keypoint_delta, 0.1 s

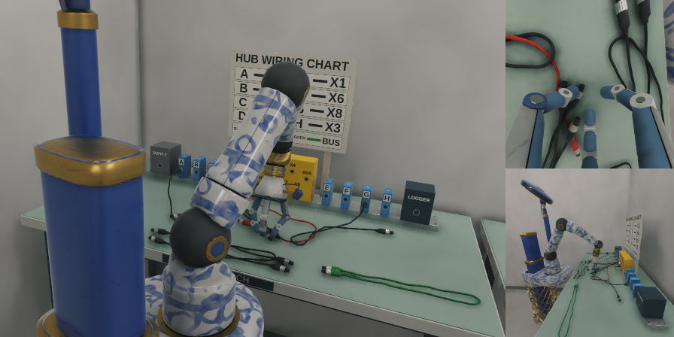R 64 514 1052, -10 95 -28, -95 -18 -25, 36, tips 0 -26 147, 22 13 147, -22 13 147. Base. Camera 545, 2 31 95, 100 -6 0

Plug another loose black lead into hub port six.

R505505501496498500504500502t500500500i500500500m500500500 B500500500
